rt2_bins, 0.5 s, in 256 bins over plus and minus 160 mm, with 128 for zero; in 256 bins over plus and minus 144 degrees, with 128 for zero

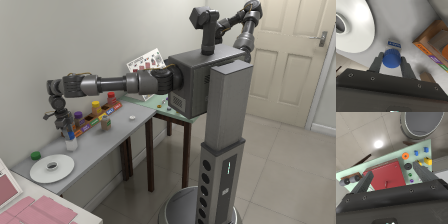R 370 -370 262, 0 0 -100, -31 95 0, 110. L 446 612 94, -9 -10 -99, 75 -67 0, 46. Base. Camera -904 927 996, 70 -51 -51, -59 -81 0

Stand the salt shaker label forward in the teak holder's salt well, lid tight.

0 128 128 128 128 128 128 0 168 78 170 128 128 140 179 128 128 128
